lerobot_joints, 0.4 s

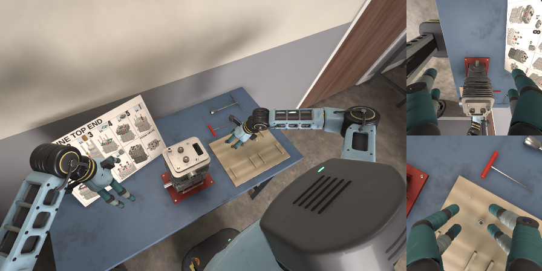R joints 82 65 -105 112 -110 52 -67, 482 -238 88, 29 17 -94, 50 -87 -1, 44, tips 19 -31 131, 19 30 131, -19 30 131, -19 -30 131. L joints 99 75 -84 113 -69 90 42, 418 257 302, 0 -31 -95, 100 1 0, 112, tips 19 66 131, 19 -66 131, -19 -66 131, -19 66 131. Torso joints 728. Base. Camera 117 174 923, 45 -30 -84, -48 -88 6
{"right_j1.pos": 82.4, "right_j2.pos": 65.3, "right_j3.pos": -105.4, "right_j4.pos": 112.0, "right_j5.pos": -109.8, "right_j6.pos": 51.9, "right_j7.pos": -66.7, "right_grip.pos": 40, "right_thumb_x.pos": 18.6, "right_thumb_y.pos": -30.6, "right_thumb_z.pos": 131.3, "right_index_x.pos": 18.6, "right_index_y.pos": 30.1, "right_index_z.pos": 131.1, "right_middle_x.pos": -18.6, "right_middle_y.pos": 29.9, "right_middle_z.pos": 130.9, "right_ring_x.pos": -18.6, "right_ring_y.pos": -30.1, "right_ring_z.pos": 131.3, "left_j1.pos": 98.6, "left_j2.pos": 74.6, "left_j3.pos": -84.1, "left_j4.pos": 113.3, "left_j5.pos": -68.5, "left_j6.pos": 90.2, "left_j7.pos": 41.7, "left_grip.pos": 100, "left_thumb_x.pos": 19.0, "left_thumb_y.pos": 65.9, "left_thumb_z.pos": 130.9, "left_index_x.pos": 18.6, "left_index_y.pos": -66.1, "left_index_z.pos": 131.1, "left_middle_x.pos": -18.6, "left_middle_y.pos": -66.4, "left_middle_z.pos": 130.9, "left_ring_x.pos": -18.6, "left_ring_y.pos": 66.5, "left_ring_z.pos": 131.0, "t1.pos": 727.6, "forward.pos": 0.0, "left.pos": 0.0, "turn_left.pos": 0.0}

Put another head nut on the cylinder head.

{"right_j1.pos": 79.4, "right_j2.pos": 66.4, "right_j3.pos": -106.5, "right_j4.pos": 108.4, "right_j5.pos": -109.7, "right_j6.pos": 47.1, "right_j7.pos": -72.7, "right_grip.pos": 40, "right_thumb_x.pos": 18.6, "right_thumb_y.pos": -30.8, "right_thumb_z.pos": 131.3, "right_index_x.pos": 18.6, "right_index_y.pos": 30.3, "right_index_z.pos": 131.1, "right_middle_x.pos": -18.6, "right_middle_y.pos": 30.2, "right_middle_z.pos": 130.9, "right_ring_x.pos": -18.6, "right_ring_y.pos": -30.5, "right_ring_z.pos": 131.3, "left_j1.pos": 98.6, "left_j2.pos": 74.6, "left_j3.pos": -84.1, "left_j4.pos": 113.3, "left_j5.pos": -68.5, "left_j6.pos": 90.3, "left_j7.pos": 41.7, "left_grip.pos": 100, "left_thumb_x.pos": 18.9, "left_thumb_y.pos": 65.7, "left_thumb_z.pos": 131.3, "left_index_x.pos": 18.6, "left_index_y.pos": -65.5, "left_index_z.pos": 131.1, "left_middle_x.pos": -18.6, "left_middle_y.pos": -65.7, "left_middle_z.pos": 131.1, "left_ring_x.pos": -18.6, "left_ring_y.pos": 65.7, "left_ring_z.pos": 131.0, "t1.pos": 727.7, "forward.pos": -0.1, "left.pos": 0.0, "turn_left.pos": 0.0}
